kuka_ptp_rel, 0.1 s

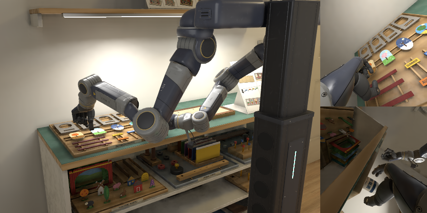R joints -19 50 -113 76 -39 -74 31, 394 208 893, 99 -1 -13, 1 100 0, 73, tips 15 3 125, 24 91 125, 7 91 125, -10 40 66, -22 39 60. L joints -87 -43 112 90 53 -70 -21, 438 480 904, 0 0 -100, -100 0 0, 12, tips 17 -28 107, 17 -66 108, 6 -43 74, -10 -40 66, -22 -39 60. Torso joints 629. Base. Camera -711 851 1337, 82 -51 -28, -53 -85 -1

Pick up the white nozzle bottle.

R: PTP_REL {A1 -0.24, A2 -0.37, A3 -0.10, A4 -0.97, A5 -0.37, A6 0.29, A7 0.70}
L: GRIP(11.8)
